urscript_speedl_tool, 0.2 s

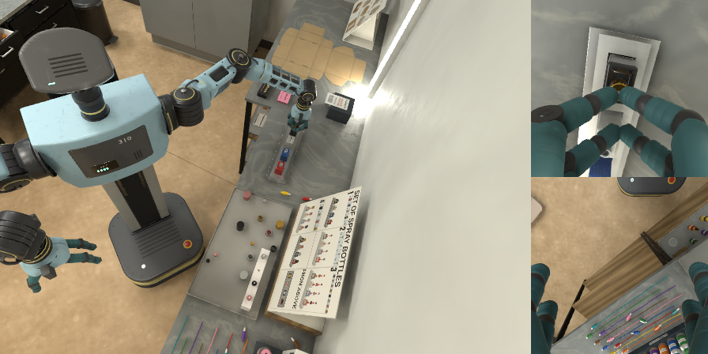R -370 800 189, 0 100 0, 85 0 52, 112, tips 19 -66 131, 19 66 131, -19 66 131, -19 -66 131. L 281 1102 917, 1 100 1, 99 0 -15, 0, tips 19 7 130, 19 -9 129, -19 -5 129, -19 7 129. Base. Camera 1198, 11 86 50, 99 -13 0

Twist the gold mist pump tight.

speedl(in_tool([0.000, 0.000, 0.000, 0.00, 0.00, 0.00]), a=5) # right
rq_move(0) # right
set_thumb([0.000, 0.000, 0.000]) # right
set_index([0.000, 0.000, 0.000]) # right
set_middle([0.000, 0.000, 0.000]) # right
set_ring([0.000, 0.000, 0.000]) # right
speedl(in_tool([0.011, -0.039, 0.000, 0.02, 0.00, 2.17]), a=5) # left
rq_move(255) # left
set_thumb([0.001, -0.005, -0.005]) # left
set_index([0.000, 0.001, -0.005]) # left
set_middle([0.000, 0.002, -0.005]) # left
set_ring([0.000, -0.005, -0.005]) # left
set_base([0.000, 0.000, 0.00])
